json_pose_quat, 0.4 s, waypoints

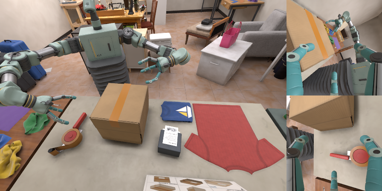R 566 -246 1034, -16 58 -80, 45 -68 -58, 142, tips 0 -79 147, 69 39 146, -69 39 146. L 509 219 1134, 1 -98 -21, 1 -21 98, 110, tips 0 63 147, 55 -32 146, -54 -31 147. Base. Camera 1108 90 1561, -69 13 -71, 25 96 -7
{"right": {"position": [0.566, -0.246, 1.034], "rotation": [0.315, -0.916, -0.248, 0.001], "gripper": 0.142, "thumb": [0.000, -0.079, 0.147], "index": [0.069, 0.039, 0.146], "middle": [-0.069, 0.039, 0.146]}, "left": {"position": [0.509, 0.219, 1.134], "rotation": [0.630, 0.776, 0.006, -0.001], "gripper": 0.110, "thumb": [0.000, 0.063, 0.147], "index": [0.055, -0.032, 0.146], "middle": [-0.054, -0.031, 0.147]}, "base": [0.000, 0.000, 0.000]}

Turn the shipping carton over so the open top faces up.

{"right": {"position": [0.533, -0.202, 1.070], "rotation": [0.519, -0.848, -0.107, -0.001], "thumb": [0.000, -0.080, 0.147]}, "left": {"gripper": 0.111, "middle": [-0.055, -0.031, 0.147]}}
